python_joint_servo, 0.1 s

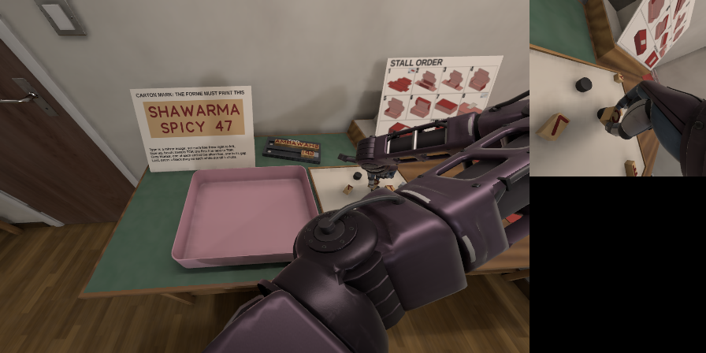R joints 50 128 -96 122 48 -69 110, 67 -583 71, -28 -3 -96, -13 -99 7, 13, tips 13 22 104, 13 56 105, 6 37 53, -8 34 48, -18 34 44. Torso joints 605. Base. Head -49 49. Camera 100 -63 523, 43 -50 -75, -76 -65 0
arm.servo_j([0.866, 2.239, -1.672, 2.130, 0.830, -1.200, 1.923])
arm.gripper.move(0.013)
arm.move_thumb(0.013, 0.022, 0.104)
arm.move_index(0.013, 0.056, 0.105)
arm.move_middle(0.006, 0.037, 0.053)
arm.move_ring(-0.008, 0.034, 0.048)
arm.move_little(-0.018, 0.034, 0.044)
torso.move(0.605)
base.move(0.000, 0.000, 0.000)
head.move(-0.860, 0.849)

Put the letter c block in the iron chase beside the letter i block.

arm.servo_j([0.702, 2.107, -1.471, 2.125, 0.800, -1.233, 1.958])
arm.gripper.move(0.000)
arm.move_thumb(0.014, 0.040, 0.099)
arm.move_index(0.015, 0.039, 0.099)
arm.move_middle(0.006, 0.038, 0.053)
arm.move_little(-0.018, 0.034, 0.043)
head.move(-0.858, 0.849)
